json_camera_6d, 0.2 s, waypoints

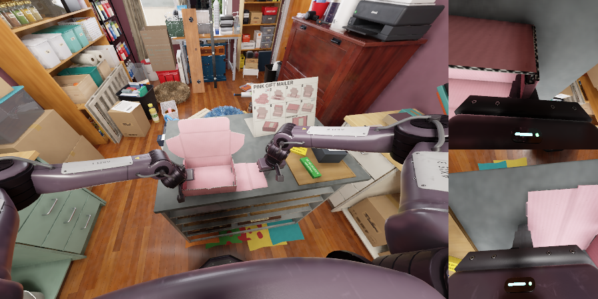R 206 114 742, 0 53 85, -99 14 -9, 0. L -186 124 717, -6 16 98, -99 8 -8, 9. Base. Head -9 49. Camera 648, 0 -66 -75
{"right": {"position": [0.206, 0.114, 0.742], "rotation": [0.169, 0.834, -0.526, -0.986, 0.144, -0.088], "gripper": 0.000}, "left": {"position": [-0.186, 0.124, 0.717], "rotation": [0.092, 0.983, -0.157, -0.994, 0.081, -0.075], "gripper": 0.009}, "base": [0.000, 0.000, 0.000], "head": [-0.149, 0.851]}

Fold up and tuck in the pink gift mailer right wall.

{"right": {"position": [0.202, 0.116, 0.742], "rotation": [0.083, 0.895, -0.438, -0.996, 0.064, -0.059], "gripper": 0.000}, "left": {"position": [-0.185, 0.128, 0.720], "rotation": [0.094, 0.984, -0.149, -0.993, 0.083, -0.084], "gripper": 0.007}, "base": [0.000, 0.000, 0.000], "head": [-0.148, 0.851]}
